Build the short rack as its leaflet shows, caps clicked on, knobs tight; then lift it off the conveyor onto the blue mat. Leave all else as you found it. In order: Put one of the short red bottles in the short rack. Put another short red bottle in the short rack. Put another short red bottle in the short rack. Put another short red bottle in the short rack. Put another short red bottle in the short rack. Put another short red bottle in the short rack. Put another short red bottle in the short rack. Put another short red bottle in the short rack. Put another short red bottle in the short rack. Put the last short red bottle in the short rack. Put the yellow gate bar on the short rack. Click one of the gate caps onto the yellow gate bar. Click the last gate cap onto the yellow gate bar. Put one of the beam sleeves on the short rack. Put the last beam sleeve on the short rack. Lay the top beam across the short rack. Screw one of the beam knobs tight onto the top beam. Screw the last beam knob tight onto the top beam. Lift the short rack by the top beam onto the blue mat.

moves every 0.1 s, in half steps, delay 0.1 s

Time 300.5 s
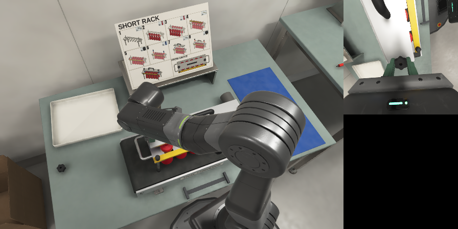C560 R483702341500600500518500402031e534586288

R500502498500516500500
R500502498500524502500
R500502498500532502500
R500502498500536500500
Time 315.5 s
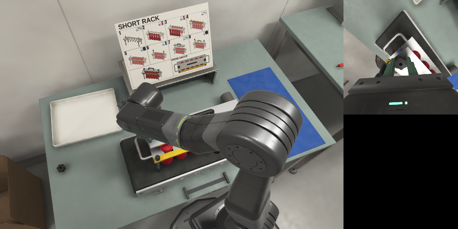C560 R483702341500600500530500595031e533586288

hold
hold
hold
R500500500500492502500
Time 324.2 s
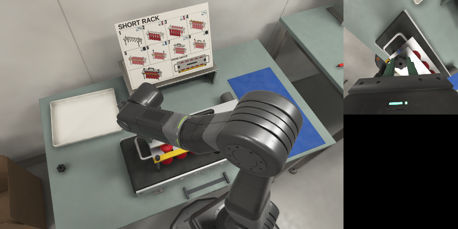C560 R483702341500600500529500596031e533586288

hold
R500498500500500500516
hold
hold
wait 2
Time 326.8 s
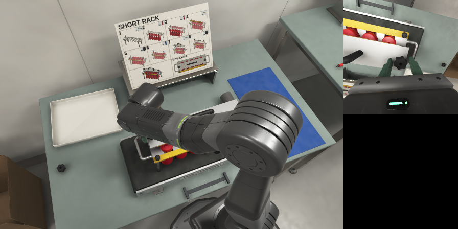C560 R483703341499600500427499432047e533586289

R500498498502398500500
R500500500500396500500
R502500500500396500500
R502500500502398500500
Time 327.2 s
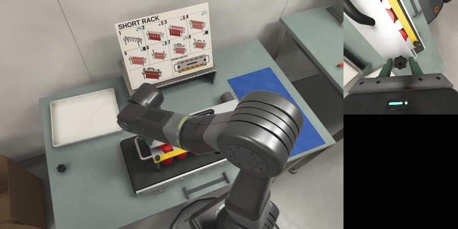C560 R483703341499600500496500400047e533586288

R502498500502398500500
R502498500500398500500
R502500500500396500500
R502500498502396500500
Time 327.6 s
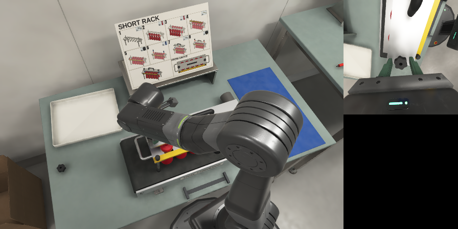C560 R483703341499600500568500426047e533586288

R502498498502398500500
R500498498500402500500
R500500500500418500500
R500500500500442500500
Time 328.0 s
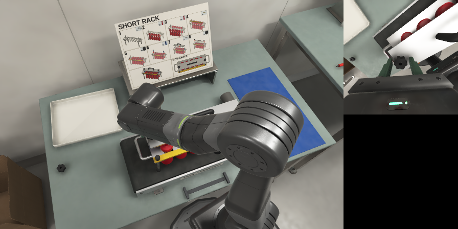C560 R483702341500600500600500494047e533586288

R502500500500470500500
R502500498500490500500
hold
R500498500
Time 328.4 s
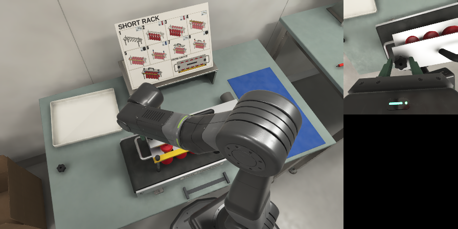C560 R483703341500600500598500522047e533586289

R500498500500500500460
R502498500500500500460
R502500498500500500460
R502500498500500500465
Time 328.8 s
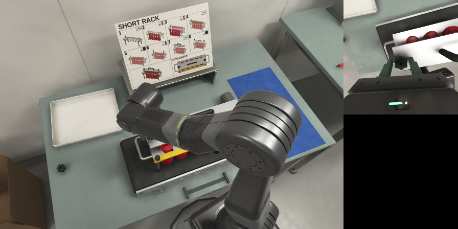C560 R483703341500600500597500522035e533586289

hold
hold
R500500498500504500500
R500500498500516500500
R502500500500532500500
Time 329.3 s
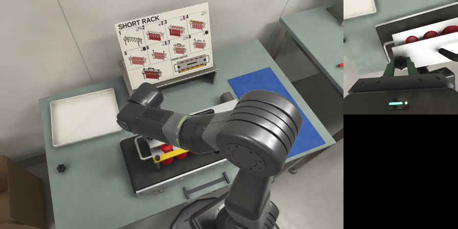C560 R483703341500600500598500520031e533586289

R502500500500552500500
R500500500500568500500
R502500500500574500500
R502500500500576500500
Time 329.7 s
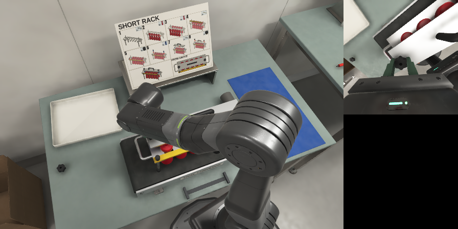C560 R483703341500600500597500478031e533586289

R502500498500576500500
R502500498500574500500
R500500498500574500500
R500500498500576500500
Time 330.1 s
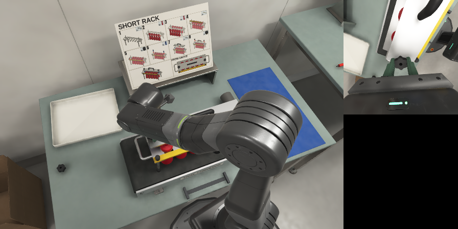C560 R483703341500600500570500429031e533586288

R500500498500576500500
R502500498500574500500
R500500498500574500500
R500498498500574500500
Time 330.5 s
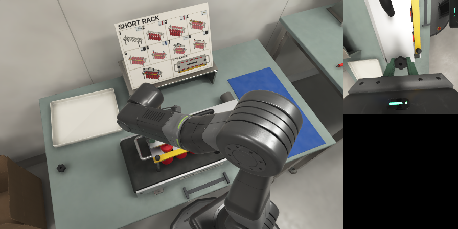C560 R483703341500600500520500402031e533586288

R500498500500576500500
R500498500500576500500
R500498500500574500500
R500498500500574502500
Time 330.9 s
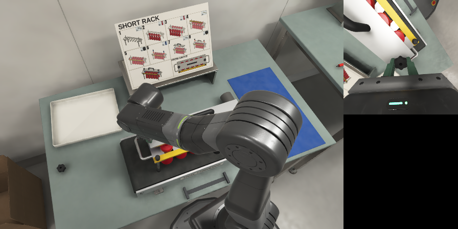C560 R483703341500600500464500407031e533586288

R500498500500576502500
R500498500500576502500
R500498500500574502500
R500498500500572502500
